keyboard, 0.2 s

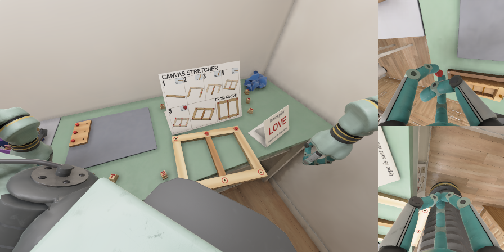R 438 464 243, 0 100 1, 2 1 -100, 0, tips 0 -6 146, 4 3 147, -5 2 147. L -550 497 219, -32 94 -14, 66 33 68, 24, tips 0 -28 103, 12 -7 148, -16 -7 149. Base. Head 27 48. Camera 1420, 0 75 67, 100 0 0

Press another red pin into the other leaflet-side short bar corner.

R> z48 L> d4 r3 w30 i11 q9 l1 x15
